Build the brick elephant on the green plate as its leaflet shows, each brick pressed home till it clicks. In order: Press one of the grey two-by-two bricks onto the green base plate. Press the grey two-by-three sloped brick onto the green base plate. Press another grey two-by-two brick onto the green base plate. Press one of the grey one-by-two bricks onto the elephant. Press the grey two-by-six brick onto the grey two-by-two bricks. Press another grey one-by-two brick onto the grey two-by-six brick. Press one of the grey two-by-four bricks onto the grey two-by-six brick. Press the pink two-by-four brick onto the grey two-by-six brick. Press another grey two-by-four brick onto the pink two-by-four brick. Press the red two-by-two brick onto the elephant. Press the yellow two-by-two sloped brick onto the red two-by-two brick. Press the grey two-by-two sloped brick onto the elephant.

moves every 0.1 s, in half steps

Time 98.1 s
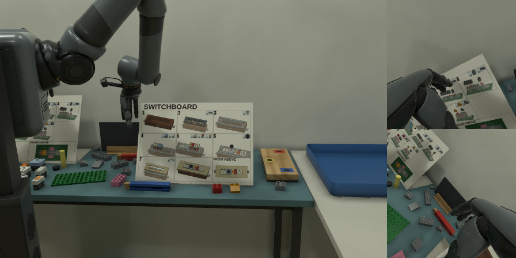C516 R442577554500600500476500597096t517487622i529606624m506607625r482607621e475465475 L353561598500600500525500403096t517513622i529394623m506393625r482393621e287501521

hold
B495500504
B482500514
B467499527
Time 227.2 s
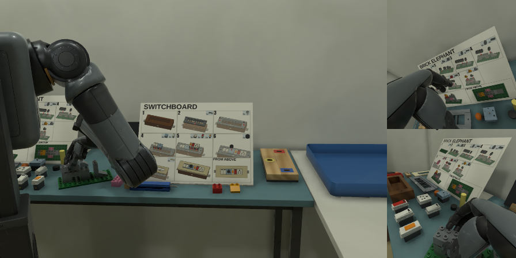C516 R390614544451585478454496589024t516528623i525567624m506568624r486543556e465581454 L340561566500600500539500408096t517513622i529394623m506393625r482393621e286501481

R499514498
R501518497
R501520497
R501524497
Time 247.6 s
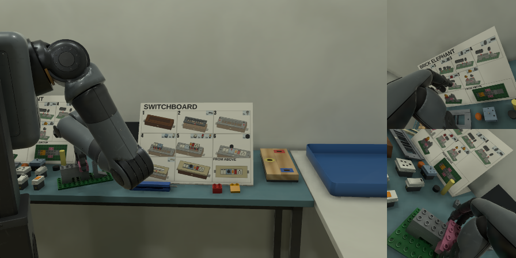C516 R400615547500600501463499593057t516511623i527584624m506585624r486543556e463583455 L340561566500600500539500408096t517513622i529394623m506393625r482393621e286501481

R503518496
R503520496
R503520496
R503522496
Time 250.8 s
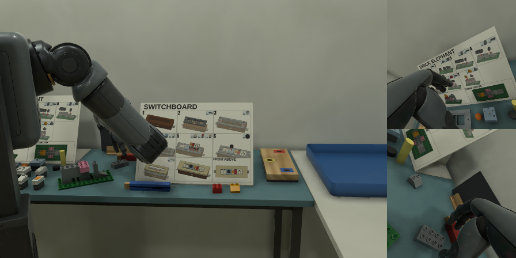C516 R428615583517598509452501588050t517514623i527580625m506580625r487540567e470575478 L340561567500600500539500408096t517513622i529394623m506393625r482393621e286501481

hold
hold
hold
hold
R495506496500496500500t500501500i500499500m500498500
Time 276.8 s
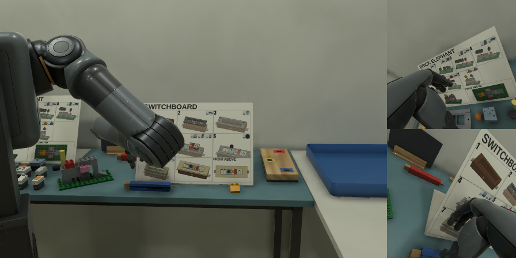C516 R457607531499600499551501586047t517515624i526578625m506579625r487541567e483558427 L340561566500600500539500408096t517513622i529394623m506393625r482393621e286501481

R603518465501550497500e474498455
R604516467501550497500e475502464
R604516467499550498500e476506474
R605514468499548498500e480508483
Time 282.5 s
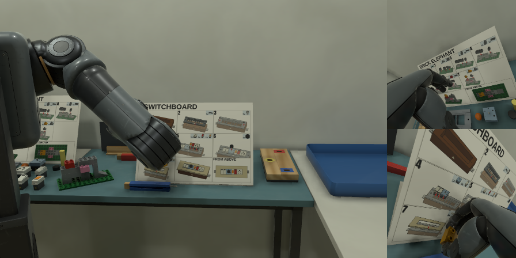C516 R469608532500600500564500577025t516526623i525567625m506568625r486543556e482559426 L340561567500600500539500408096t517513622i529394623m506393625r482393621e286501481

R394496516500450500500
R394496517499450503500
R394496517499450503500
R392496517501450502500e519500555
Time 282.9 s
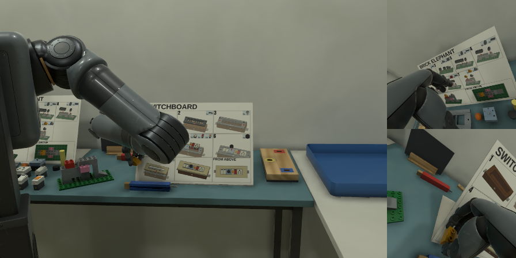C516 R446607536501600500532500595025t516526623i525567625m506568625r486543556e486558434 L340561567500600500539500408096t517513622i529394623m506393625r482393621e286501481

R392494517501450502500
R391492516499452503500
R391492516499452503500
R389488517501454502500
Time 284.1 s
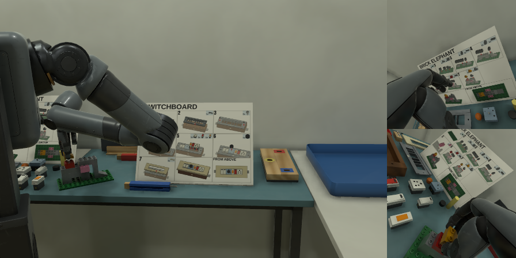C516 R388603542500600500458500591025t516526623i525567625m506568625r486543556e478568478 L340561567500600500539500408096t517513622i529394623m506393625r482393621e286501481

R500510500
R500502500500500500500
R500500500
Rt507540482
R499502498
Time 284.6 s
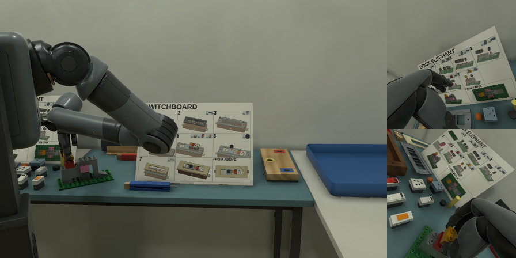C516 R388604542500600500458500591025t516526623i525567625m506568625r486543556e478568478 L340561567500600500539500408096t517513622i529394623m506393625r482393621e286501481

R498506496500498500500
R498508496
R500506500
R502504504
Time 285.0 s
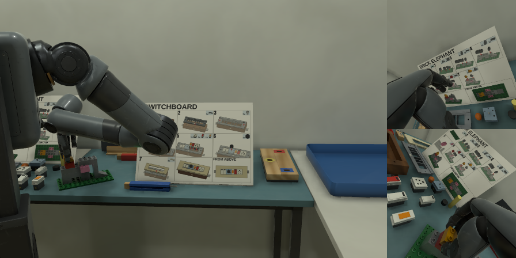C516 R388605542500600500457500590025t517526623i525567625m506567625r486543556e478569477 L340561567500600500539500408096t517513622i529394623m506393625r482393621e286501481

R502504504
R499504503
R497504499
R496504497
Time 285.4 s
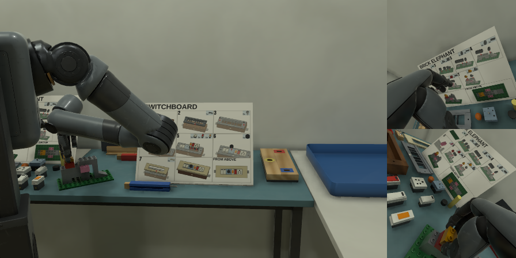C516 R388606542500600500457500591025t517526623i525567625m506567625r486543556e478569477 L340561566500600500539500408096t517513622i529394623m506393625r482393621e286501481

R499504494
R502506495
R504504498
R504506500
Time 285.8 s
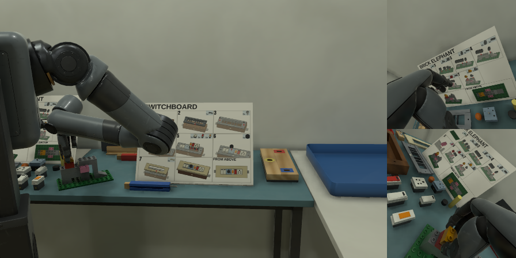C516 R388606542500600500457500590025t517526623i525567625m506567625r486543556e478569477 L340561566500600500539500408096t517513622i529394623m506393625r482393621e286501481

R503506501
R501510502
R502514499
R502516499
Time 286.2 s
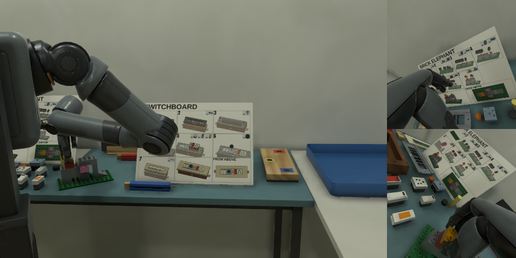C516 R388606542499600500457499590025t517526623i525567625m506567624r486543556e478569477 L340561566500600500539500408096t517513622i529394623m506393625r482393621e286501481

R502520499
R503520496
R503522496
R503526496
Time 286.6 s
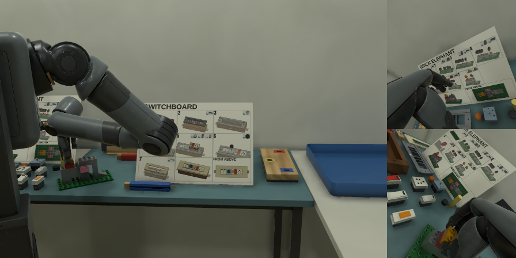C516 R388607542499600501457499590025t516526623i525567625m506567624r486543556e478569476 L340561566500600500539500408096t517513622i529394623m506393625r482393621e286501481

R504528495
R504532495
R504536495
R499502503500500500500
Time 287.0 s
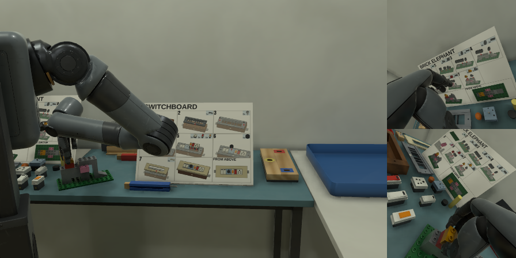C516 R388607542499600502457498590025t516526623i525567625m506567624r486543556e478569476 L340561566500600500539500408096t517513622i529394623m506393625r482393621e286501481

R501500502497500499500
hold
hold
hold
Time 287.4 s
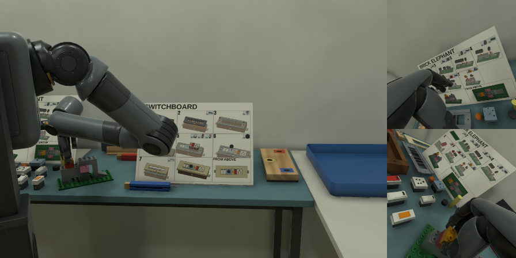C516 R388607542499600501457499590025t517526623i525567625m506567625r486543556e478569476 L340561566500600500539500408096t517513622i529394623m506393625r482393621e286501481

R500504500
R500504500497500499500t503532488i499483494m500484493
R502502499t501511497i500494498m500494498
R502500499t500499500i500501500m500501500
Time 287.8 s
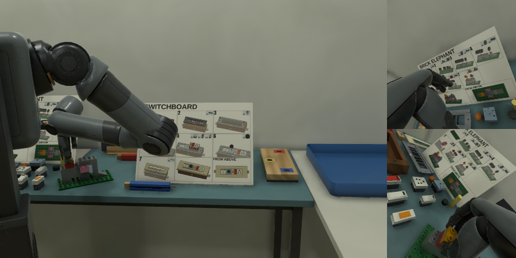C516 R388607542499600500457500590026t517525623i525568625m506568625r486543556e478569476 L340561567500600500539500408096t517513622i529394623m506393625r482393621e286501481

Rt500499500i500501500m500501500
R500496500t500499500i500502500m500502500
R500480500t500499500i500502500m500502500
R501464506500502500500t500497500i500504500m500504500
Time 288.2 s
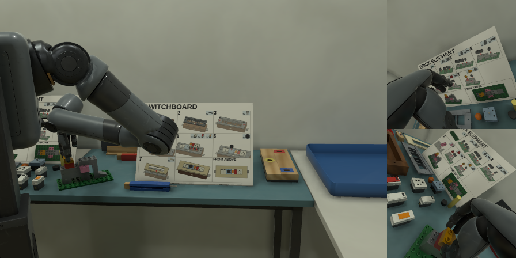C516 R388605542500600500457500590031t516523624i526570625m506570625r486543556e478569477 L340561567500600500539500408096t517513622i529394623m506393625r482393621e286501481

R500464536498504505500t501491500i501508500m500509500r500499505
R499474572495504512500t500497500i500502500m500503500
R499496604491506518500t500495500i500505500m500505500r500500506
R502516623490508523500t500497500i500504500m500503500r500499505
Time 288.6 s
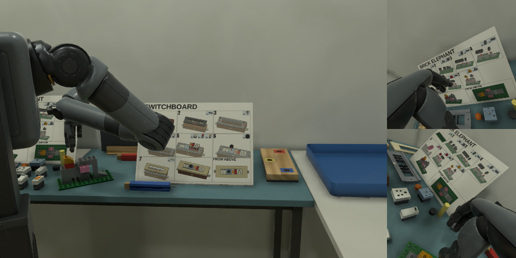C516 R388600556492600496460500592042t517517624i526575625m506576625r487542561e475568484 L340561566500600500539500408096t517513622i529394623m506393625r482393621e286501481

R508536624489508526500r500499505
R510548616491510527500
R511554596494510523500
R513556572496506518500
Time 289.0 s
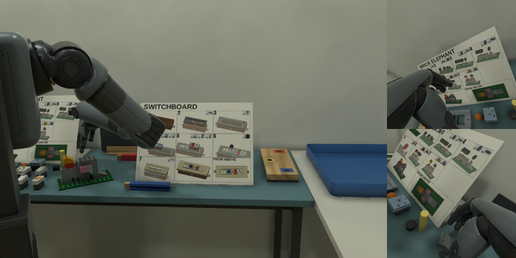C516 R390611582471595489466501594049t517514624i527579625m506579625r487541566e468570493 L340561567500600500539500408096t517513622i529394623m506393625r482393621e286501481

R511546548498504510500
R507530528500502504500
R504514512
R501504502
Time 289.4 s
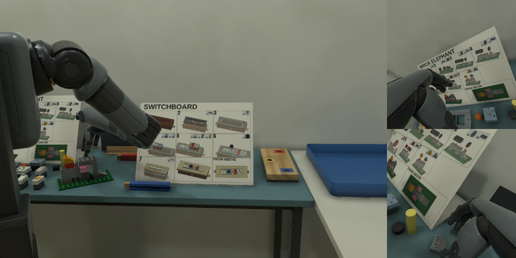C516 R391616588468594488467501595049t517514624i527579625m506579625r487541566e464570495 L340561567500600500539500408096t517513622i529394623m506393625r482393621e286501481

hold
R499502498
hold
hold
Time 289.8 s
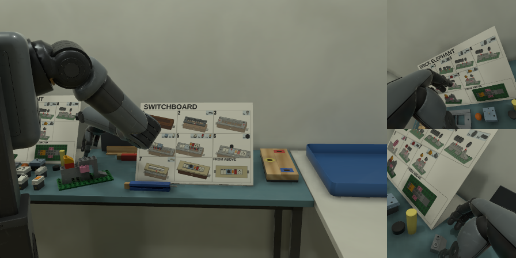C516 R391616588468594488467500595049t517514624i527579625m506579625r487541566e464571495 L340561567500600500539500408096t517513622i529394623m506393625r482393621e286501481

R496502497
R491506496
R486514494
R483522493500498500500
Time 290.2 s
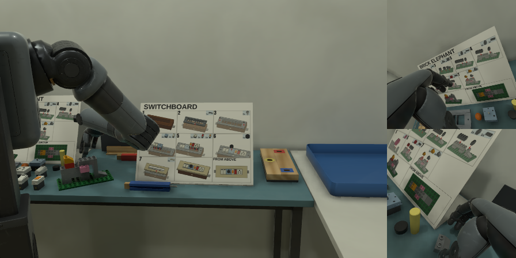C516 R389618587468594488467500595049t517514624i527579625m506579625r487541566e463571495 L340561567500600500539500408096t517513622i529394623m506393625r482393621e286501481

R486528494
R491532496
R496530497
R499524498
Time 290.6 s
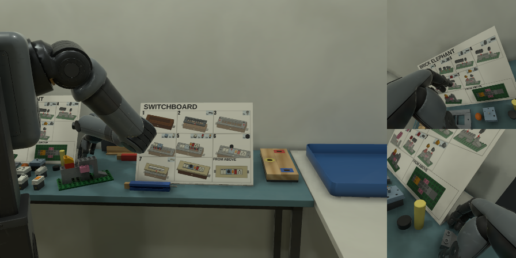C516 R387625586468594488467501594049t517514624i527579625m506579625r487541566e461573494 L340561567500600500539500408096t517513622i529394623m506393625r482393621e286501481

R500516500
R500510500
R502506499
R502506499500500500500m500501500
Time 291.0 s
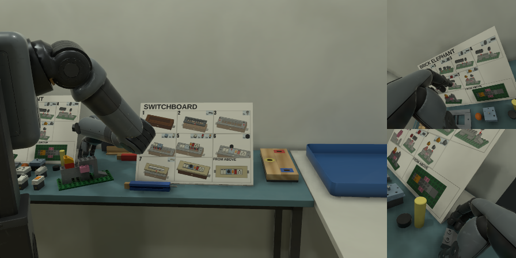C516 R387626586468594489467500594048t517514624i527579625m506579624r487541566e460574494 L340561566500600500539500408096t517513622i529394623m506393625r482393621e286501481

hold
R502504499
Rt500504500i500497500m500498501
Rt500509500i499492500m500492501
Rt500512500i499488500m500489501
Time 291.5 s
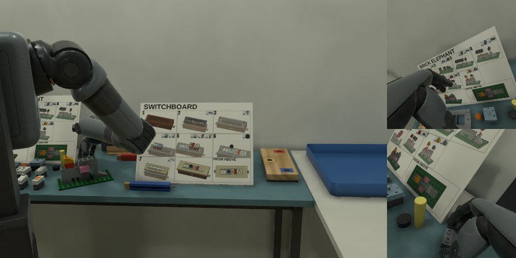C516 R387626586467594489466499594046t517516624i526578625m506578624r487541566e460574494 L340561566500600500539500408096t517513622i529394623m506393625r482393621e286501481

Rt500504500i500495500m500495500
Rt501510498i500495499m500495498r500500499
Rt502524493i499489497m500489496r500500497
Rt504536485i499481494m500482493
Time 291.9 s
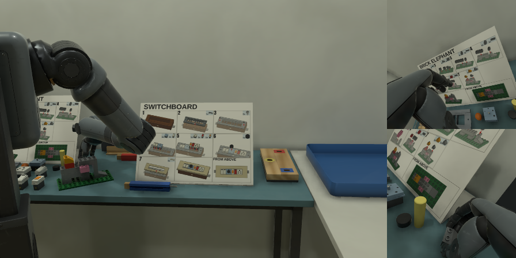C516 R387626586468594489466500594027t517526623i526569624m506570624r487541565e460574494 L340561566500600500539500408096t517513622i529394623m506393625r482393621e286501481

Rt504537484i498480493m500481493r500500497
Rt504535485i498479493r500500497
Rt504533487i498480494
Rt504530488i499482494m500483494r500500497
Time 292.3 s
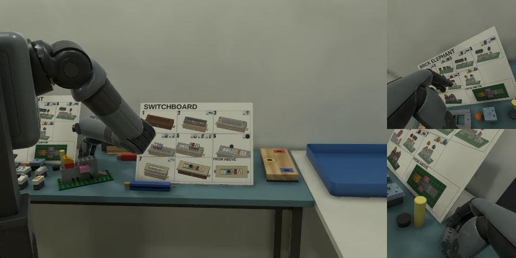C516 R387626586468594489466500594025t516527623i525569624m506570624r487541561e460574494 L340561566500600500539500408096t517513622i529394623m506393625r482393621e286501481

Rt504527490i499484495m500485495
R502498499t503524492i499487497m500488497r500501497
R501486497t503522493i499488497
R504468494t502518495i499489497m500490497r500501498
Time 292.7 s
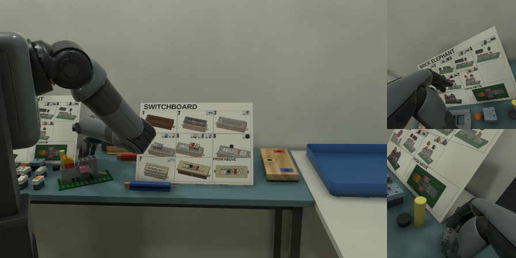C516 R387626586468594488466500594026t517527623i526569625m506570624r487541558e461574494 L340561567500600500539500408096t517513622i529394623m506393625r482393621e286501481

R517444471500498500500t502512497i499492498m500493498r500501498
R532430443500496500500t501511497i499493498e564476467
R546430423500494500500t501513497
R553434410498492501500t502516496i499491498m500492497
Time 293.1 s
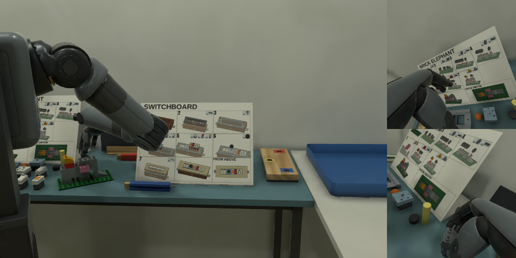C516 R393612575468594488464500593027t517526623i525569624m506570624r486542556e473569487 L340561567500600500539500408096t517513622i529394623m506393625r482393621e286501481

R553440405498492501500t502521493i499489497m500490496
R551448406498494501500t503524492i499488497m500489496
R544466419498494501500t503525492i499487497m500488496
R534484435
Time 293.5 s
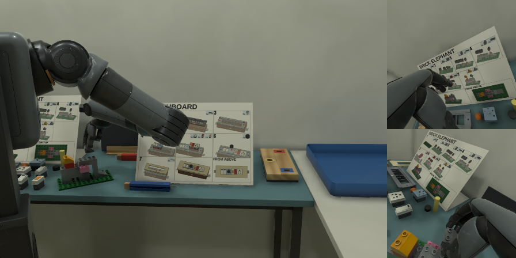C516 R403602557468594487461499592026t517526623i525568624m506569624r486542556e487561470 L340561567500600500539500408096t517513622i529394623m506393625r482393621e286501481

R520504460
R510516484
R503514496t502520494i499489497m500490497
R500506500499498498500t501515496i499492498m500493498
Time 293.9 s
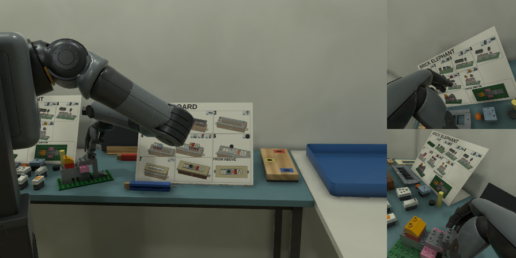C516 R407603550468594486459500591026t517526623i525568625m506569624r486542556e489559464 L340561567500600500539500408096t517513622i529394623m506393625r482393621e286501481

Rt501514497
Rm500493498
Rt501514497i499493498
R501502497500504500500m500494498
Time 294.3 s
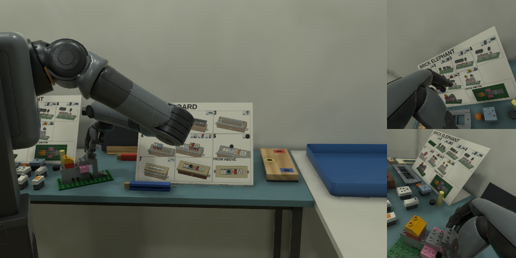C516 R407603550469594486459500591027t517525624i525568625m506569624r486542556e489559465 L340561566500600500539500408096t517513622i529394623m506393625r482393621e286501481

R503504496500506500500
R501504497500504500500
R498506501
R499506503
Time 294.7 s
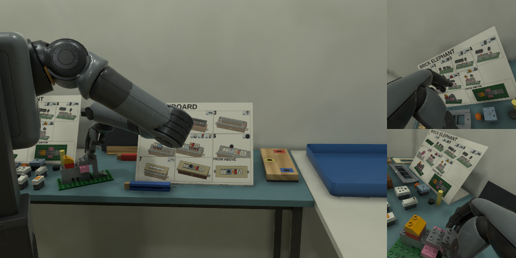C516 R407604550468594487461500592027t516525624i525568624m506569624r486542556e489560464 L340561566500600500539500408096t517513622i529394623m506393625r482393621e286501481

R499504503
R497502499
R498500496
R500500496
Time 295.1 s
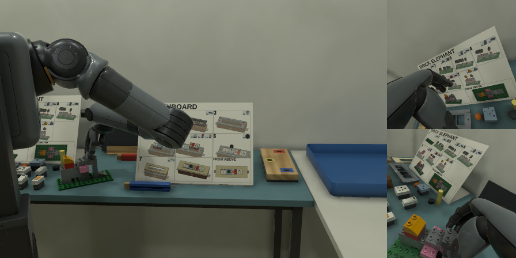C516 R407605550469594487461500592027t516525624i525568624m506569624r486542556e488560464 L340561567500600500539500408096t517513622i529394623m506393625r482393621e286501481

R503502496t502518495i499491498m500492498r500500501
R504502500t503527491i499487496m500488496
Rt504529490i499485496m500486495
R501502502t504530490
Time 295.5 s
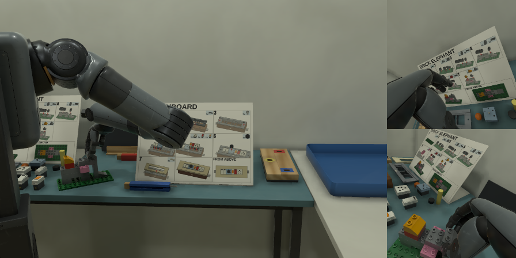C516 R407605550468594487461500592026t517526623i525568624m506569624r486543557e489560463 L340561566500600500539500408096t517513622i529394623m506393625r482393621e286501481

R498504501m500486495
R500508500t504531488i499484495m500485494
R501512497t504535486i499482494m500483494
R501514497t505539483i498480493m500481493
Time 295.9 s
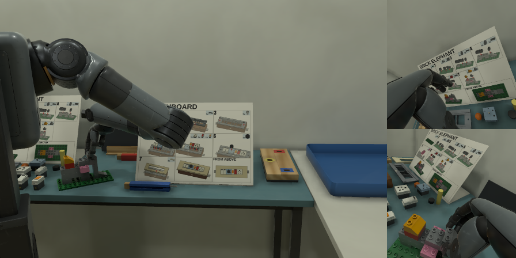C516 R407605550468594487461500592025t517526623i525568625m506569624r486543557e488560463 L340561566500600500539500408096t517513622i529394623m506393625r482393621e286501481

R501518497t505540482i498478493m500480492r500500499
R501518497
R500520496
R500524496
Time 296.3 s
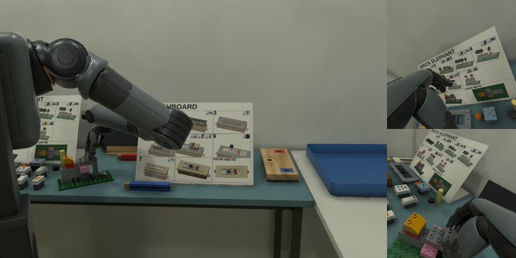C516 R407606550468594488461499592025t517527623i525568625m506569624r486542556e488561463 L340561566500600500539500408096t517513622i529394623m506393625r482393621e286501481

R502526495
R502530495
R501534493
R499502503500500500500
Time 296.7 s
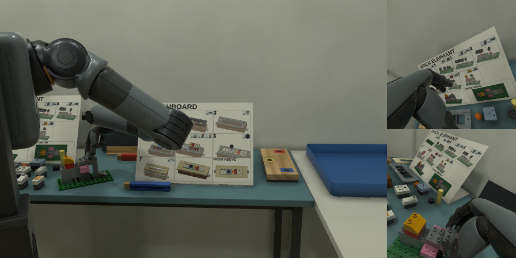C516 R407606550468594489461498592025t517527623i525568625m506569624r486542556e488561462 L340561566500600500539500408096t517513622i529394623m506393625r482393621e286501481

R499502503497500499500
hold
hold
hold
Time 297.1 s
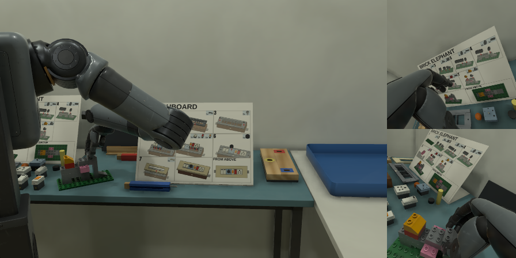C516 R407606550468594488461499592025t517527623i525568625m506569624r486542556e488561463 L340561567500600500539500408096t517513622i529394623m506393625r482393621e286501481

hold
R501502497497500499500t504534486i499482494m500483493
R501498497t502515496i499492498m500492498
R499498498t500499500i500501500m500500501
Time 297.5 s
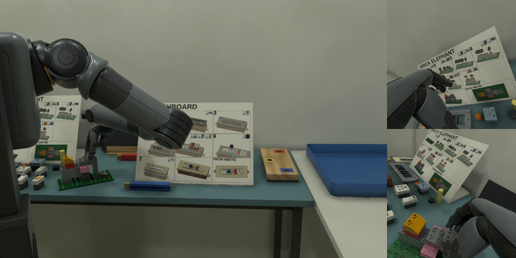C516 R407605550469594487461500592026t516526623i525568625m506569624r486542556e488560463 L340561567500600500539500408096t517513622i529394623m506393625r482393621e286501481

R499494498t500499500m500501500
R499482498t500499500i500502500m500502500
R504464503t500501500i500501500m500500499
R523444510503500489500t500499500i500502500m500502500
